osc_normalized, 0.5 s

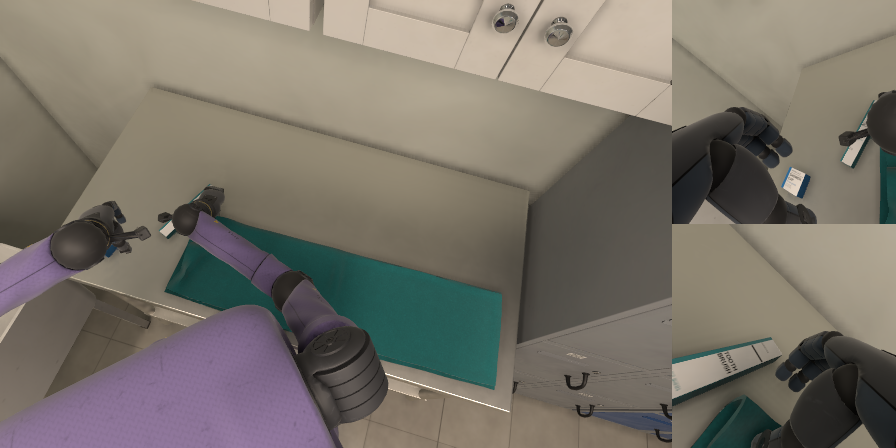R 581 -192 34, 5 -3 -100, 75 -66 6, 53, tips 17 6 105, 26 74 107, 7 74 107. L 477 -11 277, 0 0 -100, -100 0 0, 51, tips 17 -7 106, 26 -74 107, 7 -74 107. Camera 20 -188 1034, 34 -26 -91, -48 -87 7

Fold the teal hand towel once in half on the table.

[0.013, -0.047, 0.053, 0.000, 0.000, 0.000, -0.29, 0.000, 0.000, 0.000, 0.000, 0.000, 0.000, 0.000, 0.000, 0.000, 0.000, 0.000, 0.000, 0.000, 0.000, 0.000, -0.25, 0.000, 0.000, 0.000, 0.000, 0.000, 0.000, 0.000, 0.000, 0.000]
